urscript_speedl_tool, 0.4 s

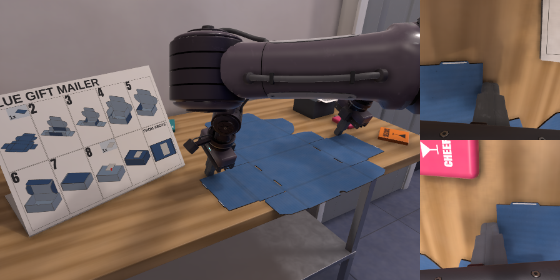R 446 483 1004, -19 92 33, 45 39 -80, 0. L 2 483 748, -19 92 33, -45 -38 80, 0. Base. Camera 498, 0 46 89, 100 -1 0

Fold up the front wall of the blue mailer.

speedl(in_tool([0.001, -0.019, -0.018, 0.02, 0.00, 0.00]), a=5) # right
rq_move(169) # right
speedl(in_tool([0.000, 0.019, -0.021, -0.01, 0.00, 0.00]), a=5) # left
rq_move(174) # left
set_base([0.000, 0.000, 0.000])
